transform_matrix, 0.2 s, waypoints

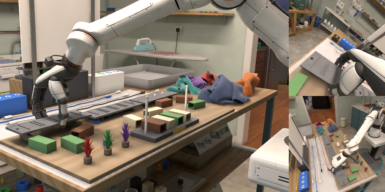R 775 341 911, 0 0 -100, 100 0 0, 79, tips 21 16 177, 34 116 178, 9 117 178, -14 61 79, -31 59 72. Base. Camera -74 975 1233, 59 -78 -23, -79 -61 3
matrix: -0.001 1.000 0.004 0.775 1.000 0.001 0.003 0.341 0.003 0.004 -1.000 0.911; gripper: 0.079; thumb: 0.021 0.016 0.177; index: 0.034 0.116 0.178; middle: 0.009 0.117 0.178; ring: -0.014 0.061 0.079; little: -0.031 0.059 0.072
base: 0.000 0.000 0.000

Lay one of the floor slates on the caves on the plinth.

matrix: -0.001 1.000 0.004 0.775 1.000 0.001 0.003 0.341 0.003 0.004 -1.000 0.914; gripper: 0.064; thumb: 0.022 0.038 0.175; index: 0.033 0.104 0.177; middle: 0.009 0.107 0.176
